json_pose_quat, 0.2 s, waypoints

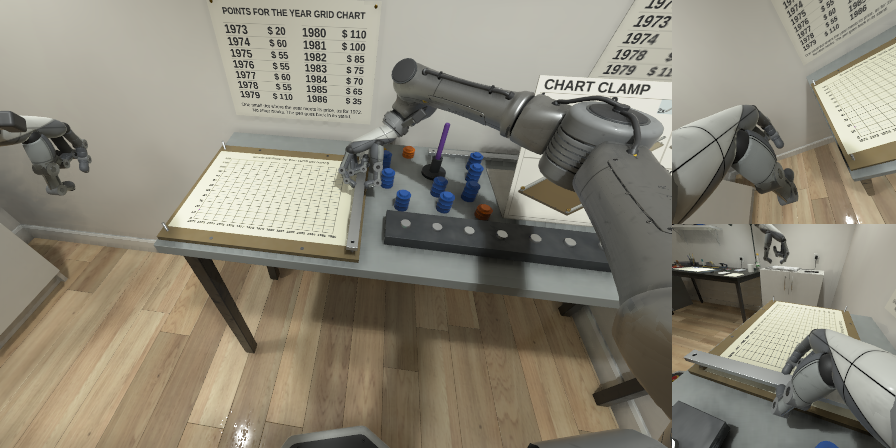R 659 -129 824, -50 13 -86, 25 97 0, 6, tips 17 36 122, 19 68 124, 7 48 68, -11 47 60. L 600 403 943, 0 0 -100, -100 0 0, 21, tips 15 -25 122, 17 -77 124, 6 -47 80, -11 -44 71. Base. Camera 135 -8 1277, 67 -8 -74, -12 -99 0
{"right": {"position": [0.659, -0.129, 0.824], "rotation": [0.266, -0.122, -0.955, -0.035], "gripper": 0.006, "thumb": [0.017, 0.036, 0.122], "index": [0.019, 0.068, 0.124], "middle": [0.007, 0.048, 0.068], "ring": [-0.011, 0.047, 0.060]}, "left": {"position": [0.600, 0.403, 0.943], "rotation": [0.002, 0.706, -0.708, -0.001], "gripper": 0.021, "thumb": [0.015, -0.025, 0.122], "index": [0.017, -0.077, 0.124], "middle": [0.006, -0.047, 0.080], "ring": [-0.011, -0.044, 0.071]}, "base": [0.000, 0.000, 0.000]}

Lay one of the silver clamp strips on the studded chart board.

{"right": {"position": [0.660, -0.131, 0.822], "rotation": [0.269, -0.122, -0.955, -0.036], "gripper": 0.000, "thumb": [0.024, 0.053, 0.115], "index": [0.021, 0.053, 0.117], "ring": [-0.011, 0.045, 0.061]}, "left": {"rotation": [-0.003, 0.706, -0.709, 0.000], "thumb": [0.016, -0.025, 0.122], "middle": [0.007, -0.047, 0.081], "ring": [-0.011, -0.043, 0.071]}, "base": [0.000, 0.001, 0.000]}
